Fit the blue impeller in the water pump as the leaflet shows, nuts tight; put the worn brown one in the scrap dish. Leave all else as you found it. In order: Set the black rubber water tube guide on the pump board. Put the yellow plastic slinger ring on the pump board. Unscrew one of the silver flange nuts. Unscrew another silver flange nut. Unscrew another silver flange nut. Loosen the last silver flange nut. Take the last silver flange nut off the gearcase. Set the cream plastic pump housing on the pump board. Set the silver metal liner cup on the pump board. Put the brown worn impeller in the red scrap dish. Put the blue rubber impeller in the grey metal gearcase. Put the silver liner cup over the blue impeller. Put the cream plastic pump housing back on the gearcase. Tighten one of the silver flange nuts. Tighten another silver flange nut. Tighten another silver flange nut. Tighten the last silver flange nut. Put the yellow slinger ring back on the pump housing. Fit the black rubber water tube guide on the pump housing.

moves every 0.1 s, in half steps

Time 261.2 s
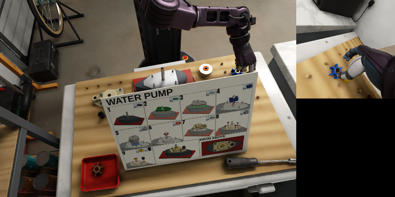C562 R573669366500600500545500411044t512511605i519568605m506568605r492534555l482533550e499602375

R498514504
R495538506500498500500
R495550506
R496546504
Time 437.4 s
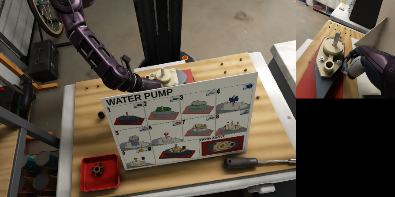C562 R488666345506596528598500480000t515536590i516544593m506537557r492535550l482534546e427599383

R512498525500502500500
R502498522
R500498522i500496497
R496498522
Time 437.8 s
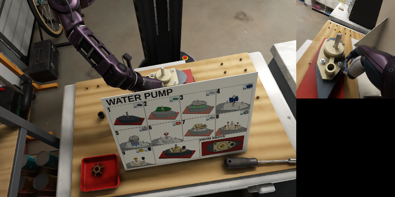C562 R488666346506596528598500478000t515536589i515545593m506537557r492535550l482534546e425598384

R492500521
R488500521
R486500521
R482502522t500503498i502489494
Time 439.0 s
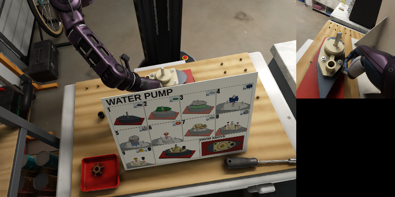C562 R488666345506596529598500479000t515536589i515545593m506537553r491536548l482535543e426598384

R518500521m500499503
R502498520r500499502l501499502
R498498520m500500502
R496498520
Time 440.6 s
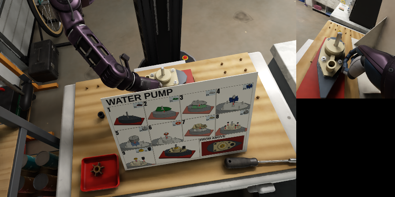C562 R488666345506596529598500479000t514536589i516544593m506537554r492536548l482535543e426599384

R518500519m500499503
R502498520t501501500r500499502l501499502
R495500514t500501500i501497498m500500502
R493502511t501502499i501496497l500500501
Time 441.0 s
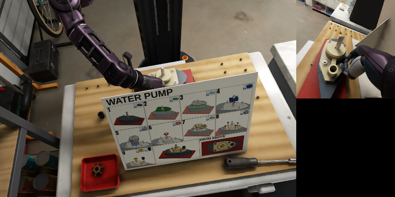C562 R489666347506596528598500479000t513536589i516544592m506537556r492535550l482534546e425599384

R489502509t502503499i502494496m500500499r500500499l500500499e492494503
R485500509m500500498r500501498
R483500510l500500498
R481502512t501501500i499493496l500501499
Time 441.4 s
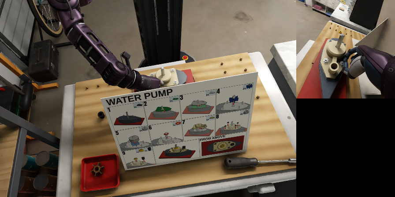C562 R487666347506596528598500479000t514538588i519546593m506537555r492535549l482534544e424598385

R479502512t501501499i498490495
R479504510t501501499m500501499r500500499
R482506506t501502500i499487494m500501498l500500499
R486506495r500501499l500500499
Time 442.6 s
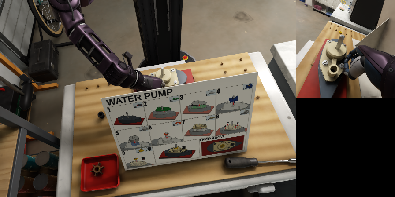C562 R489666347506596528598500479000t512536589i516543592m506537555r492536549l482534544e425598384

R489500509m500500501r500500501l500500501
R485500509t503500500i501497498m500500501r500500501l500500501
R483500510t503502499i500493496
R481502510t503502499i500491495m500500499r500500499l500500499
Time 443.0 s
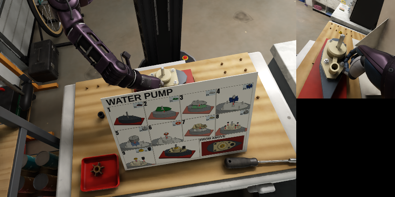C562 R487666347506596528598500479000t512537588i516546593m506537556r492535550l482534545e424598385

R479502510t503502499m500500498r499500498
R479504508
R482506506t502502500i502487494m500501498r500501498l500501499
R486506495i503486493l500501499
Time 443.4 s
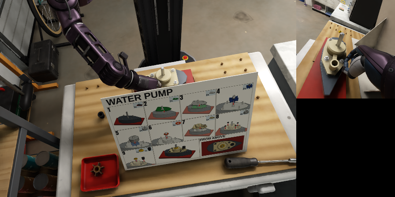C562 R485666347506596528598500479000t515537589i517545593m506537554r491536548l482534544e422598386

R495504486i502489494
R506500481r500500499
R515500483t501505498i501494496
R511500491
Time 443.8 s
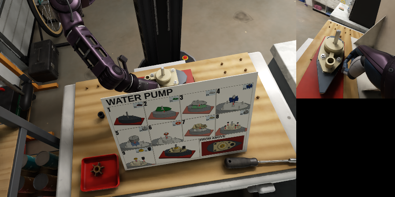C562 R485666344506596529598500479000t514535590i516543593m506538553r492536547l482535543e425599384

hold
Rt501502499i501496497m500500499
Rt501501499i501497497m500499501r500499501l501500501
Rm500499502r500499502l501499502
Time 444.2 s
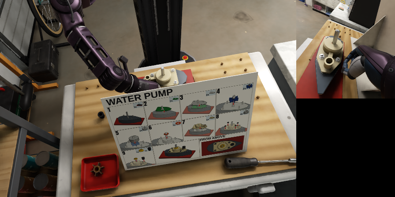C562 R485666343506596529598500479000t514535590i516543593m506537553r492536547l482535543e426599384

Rm500499503r500499503
Ri501497498m499500503l500499502
R510498505e504492496
R525498512t500501500r500500501
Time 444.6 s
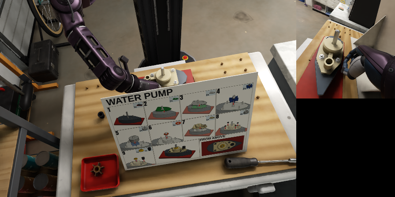C562 R486666344506596529598500479000t515535589i517543592m505537556r492535550l482534545e426599384

R530498520i500498498m500500501
R518498527
R502498526
R495500516
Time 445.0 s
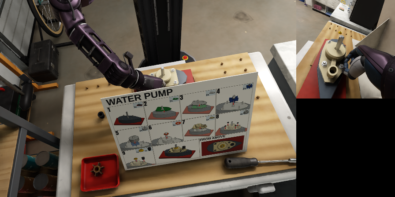C562 R489666347506596528598500479000t513536589i516544592m505537557r492535550l482534546e425598384

R493502511t502501499i501496497
R491502509t502502499i501494496m500500499r500500499l500500499
R487502507m500500498r500501498l500501498
R483502508
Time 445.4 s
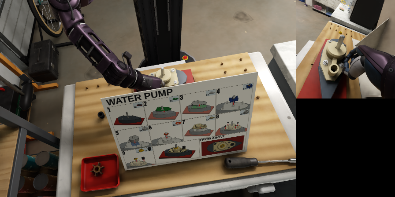C562 R488666347506596528598500479000t513537588i517544592m505537556r492535549l482534544e424598385

R480502506t502500501i500496498m500500498
R480502506i501493497m501500500l501500501
R482502506t502501500i501490495m500500499
R484504503l500500499
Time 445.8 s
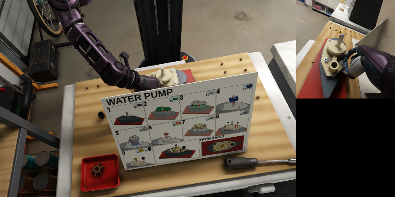C562 R486666347507596528598500479000t515537588i518548594m506537555r492536549l482534545e423598386

R488504499t501502499m500501498r500500499
R493504485i500487493
R507502483t500502500
R525500492i500493496r499500499
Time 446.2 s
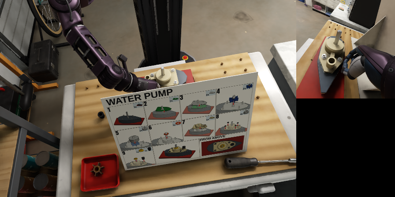C562 R485666344506596529598500479000t514535589i517542592m506538553r492536548l482535543e425599385

R531500509
R520498522i501495496l500501500
R506498524t501501499i501498498
Rm500499502r500500502l501500501
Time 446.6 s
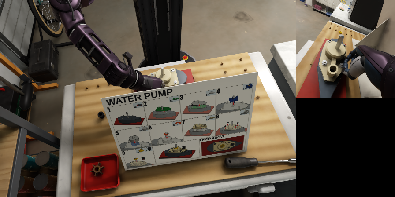C562 R489666347506596528598500479000t513536589i516543592m506538553r491536547l481535543e425598384

R495500508m500499503r500499502l501499502
R491500509t502503499i501495497
R487500509t502503499m499500500l500500501
R485500509m500501498r500501499l500500499
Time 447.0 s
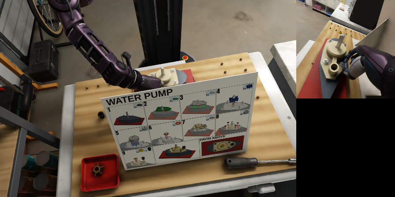C562 R488666347506596528598500479000t513536589i518544592m505537555r491535549l482534545e424598385

R483502512i500492496m500500498r500501498
R481502512i500491495m500501498
R479502510l500501499
R481504508t502502499
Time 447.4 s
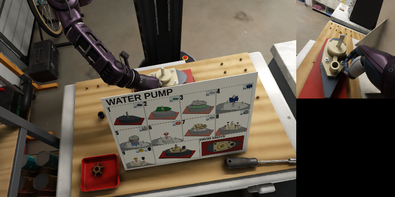C562 R486665347506596528598500479000t514537588i515548594m505538553r491536547l481535543e423599386

R486506499i503488494
R493504489i502490495
R514500481t501504499i501494496
R537498489i501494496
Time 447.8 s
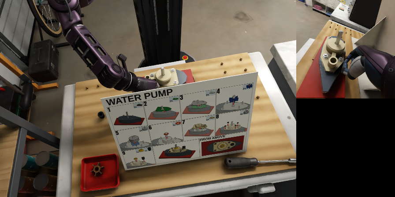C562 R485666345506596529598500479000t514535589i516543592m505538553r491536547l481535543e424599385

R539500507
R522500522t501505498
R504498524t501502500i501497498m500499501
R497498516m500499502r500500501l501499501
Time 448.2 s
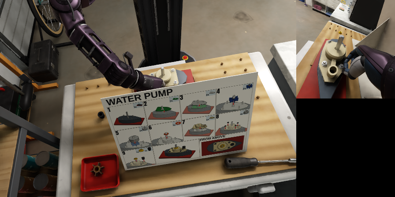C562 R489666347506596528598500479000t512536589i516544592m505538553r491536547l481535543e425599384

R493500511t502502499i501496497m500499503r500499502l501499502
R489500509t503503498i501494496m500500501l501499501
R485500507i501494496m500500499r500500499
R483502508l500501499
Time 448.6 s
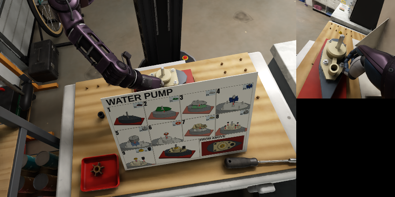C562 R488666347506596528598500479000t513536589i516544592m505537554r491535549l482534544e424599385

R483502508
R481502508t502501500
R480502506t502502499i501490495
hold
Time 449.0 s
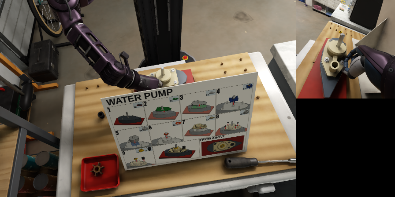C562 R486666347506596528598500479000t514537588i515547593m505537554r491536548l482535543e423599386

R490504497m500501499
R497504484t501502499r500501499
R514500481i502493496l500500499
R527498492t501505498
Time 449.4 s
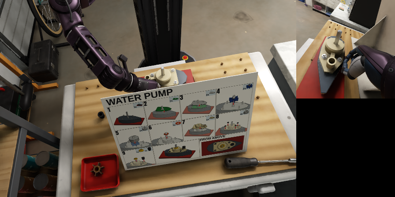C562 R486666345506596529598500479000t515535590i519542592m505538553r491536547l482535543e424600385

R529498508
R518498521i497496497
R506498524
R499498516t501503499i497498498m500500501r500500501l501500501
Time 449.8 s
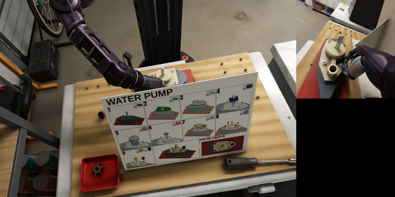C562 R489666347506596528598500479000t513535590i516543592m505538553r491536547l481535542e425600385

R495500510t502502499i500498498m500499502r500499502l501499502
R491500509t502504498i501495497m500499503
R487500509i501495497m500500501
R485500509m500500499r500500499l500500499
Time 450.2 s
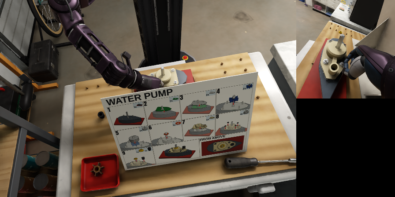C562 R488666347506596528598500479000t512536589i516544592m505537555r492535549l482534544e424600385

R483502510i501493496r500501499l500501499
R481502510m500500498
R479504510t502502499i501490495r500501499
R481504508
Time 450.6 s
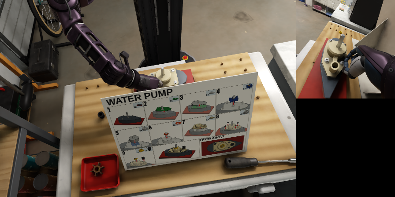C562 R486665347507596528598499479000t514538588i517549595m505537553r492536547l482535543e422600387

R484506499e504494496
R489506489t501501500i500485492e515498489
R492506483
R496506482i499489493
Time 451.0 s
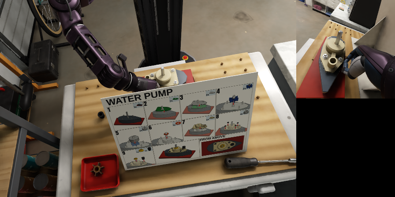C562 R484666345506596529598500479000t514536589i516544593m505537553r492536547l482535543e424599385

R509500487i502493495
hold
Rt501502499i501496497m500500501
Rt500501499i499497497m500500502r500499502l500499501
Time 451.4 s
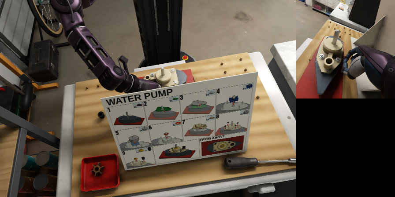C562 R486666343506596529598500479000t514536590i517543592m505537553r492536547l482535543e425600384

Rm500500503l500499502
Rm500500503r500499503
R502500502t501501500i501497498
Rm500500502l501500501
hold
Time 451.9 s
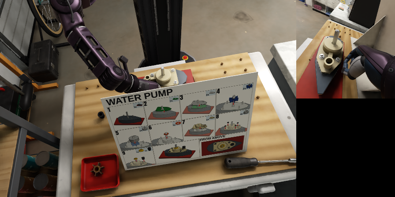C562 R486666343506596529598500479000t514535589i516544592m505537556r492535550l482534545e426600384

R508498505
R519498510
R524498518
R516500525
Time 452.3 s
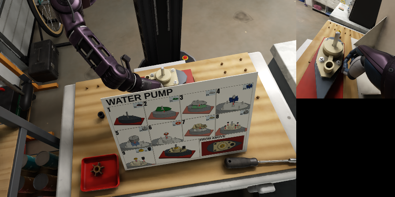C562 R488666345506596529598500479000t514535589i517544592m505537557r492535551l482534546e426600384

R508500523
R499498516
R495500508t501500500i500498498
R491500509t502502499i501495497
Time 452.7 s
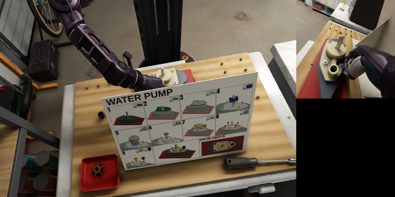C562 R489666347506596528598500479000t513536589i516544592m505537557r492535551l482534546e424599385

R487500509t502502499i501495496m500500498r500500498l500500499
R485500509l500500498
R483500510i500492496m500500498
R481502510t502502500m500500498r500501498
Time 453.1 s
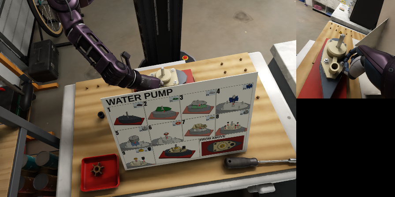C562 R487666347506596528598500479000t513537588i517546593m505537555r492535549l482534544e423599386

R479502510m500500498l500501499
R480504506i501488494
R484506497
R487508483t501501500m500501499
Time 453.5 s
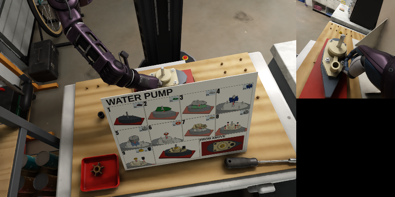C562 R486665347507596528598500479000t515539588i515549595m505537553r492536548l482535543e422599386

R500508480
R529502489i502492495
R543498506
R528496522t500501500i500495496m500499501e502490498
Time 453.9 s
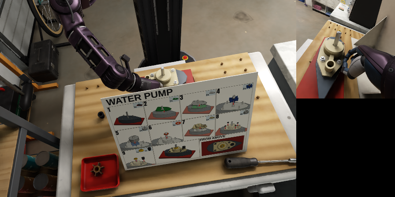C562 R488666345506596529598500479000t516536589i519543593m505538553r492536547l482535543e426600384

R506498526m500499502r500499501l500499501
R496500518m500499503r500499502l500499502
R493502511t501502499m500499503r500499503
R489502507t502503499i501494496m500500501r500500501
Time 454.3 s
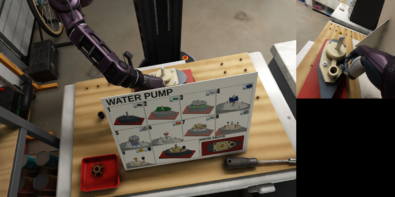C562 R489666347506596528598500479000t513536589i516544592m505537555r492535549l482534545e425599385

R485502507m500501499r500501499l500500499
R480502506t502500500i501495497m500501498l500501498
R476502506i501495498m500500499r500500499l501500500
R472502504i502494497m500499501r500499501
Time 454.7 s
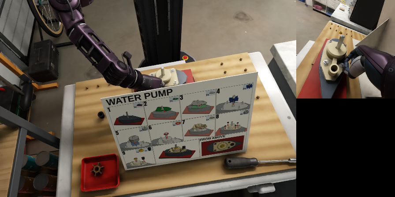C562 R488666347506596528598500479000t513539588i515547593m505538554r492536548l482535544e424599385

R472500504t502499500i502492496m500500501r500499500
R474500502m500500499r499500499l500500499
R477500494
R492502483i501487494
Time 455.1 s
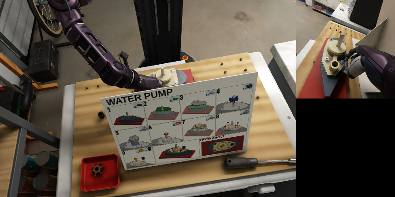C562 R485665347506596528598500479000t515539588i517551595m505537554r491535548l482534544e423599386

R510504479m500501499r500501499l500501499
R535500483t500502499i501493496
R540500502r500501499
R526498524t501505498i501494496
